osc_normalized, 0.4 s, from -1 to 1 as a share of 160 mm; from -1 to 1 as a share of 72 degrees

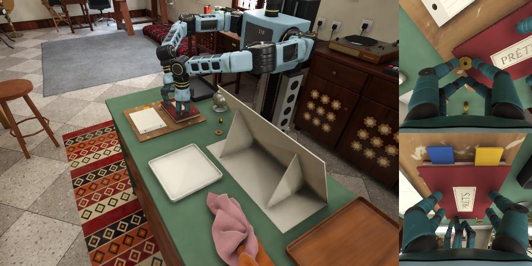R 539 -25 56, -2 40 -92, -100 -4 0, 80, tips 19 -48 131, 19 48 131, -19 48 131, -19 -48 131. L 556 91 51, 0 0 -100, -48 -88 0, 17, tips 18 16 131, 19 -17 131, -19 -5 127, -19 7 127. Base. Camera 890 887 621, -36 -70 -62, -89 46 0

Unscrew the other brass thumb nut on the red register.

[0.000, 0.000, 0.000, 0.000, 0.000, 0.000, -0.40, 0.000, 0.000, 0.000, 0.000, 0.000, 0.000, 0.000, 0.000, 0.000, 0.000, 0.000, 0.000, 0.018, -0.096, -0.001, 0.001, 0.001, 0.707, 0.97, 0.000, 0.007, 0.007, 0.000, -0.019, 0.013, 0.000, -0.018, 0.011, 0.000, 0.012, 0.008, 0.000, 0.000, 0.000]
